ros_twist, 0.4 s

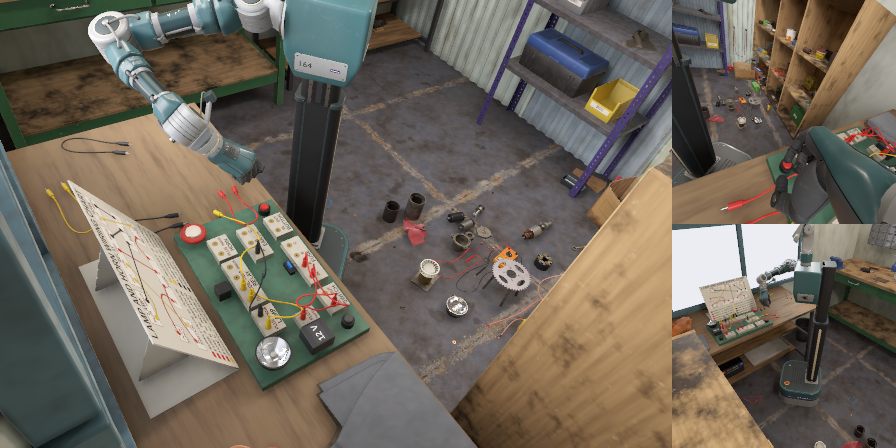R 315 -115 914, -34 -1 -94, -2 100 0, 9, tips 17 30 106, 18 65 108, 6 43 74, -10 40 66, -21 39 59. Base. Camera 1211 182 1791, -67 -3 -74, -19 97 14

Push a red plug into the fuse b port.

twist: {linear: {x: -0.117, y: -0.088, z: -0.128}, angular: {x: -0.05, y: 0.31, z: 0.59}}
gripper: {position: 0.009}
thumb: {thumb_x: 0.000, thumb_y: 0.000, thumb_z: 0.000}
index: {index_x: 0.000, index_y: 0.000, index_z: 0.000}
middle: {middle_x: 0.000, middle_y: 0.000, middle_z: 0.000}
ring: {ring_x: 0.000, ring_y: 0.000, ring_z: 0.000}
little: {little_x: 0.000, little_y: 0.000, little_z: 0.000}
cmd_vel: {linear: {x: 0.000, y: 0.000}, angular: {z: 0.000}}
